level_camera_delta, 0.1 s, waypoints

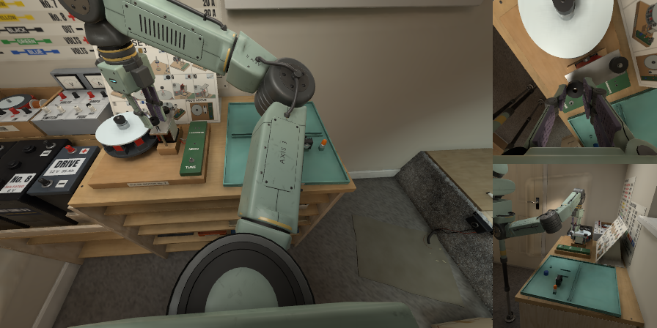R -256 294 393, 0 100 0, 40 0 92, 28. Base. Head -3 52. Camera 467, 0 78 62, 100 0 0

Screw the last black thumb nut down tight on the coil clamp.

R502506498500501500490 B500501500 E501499
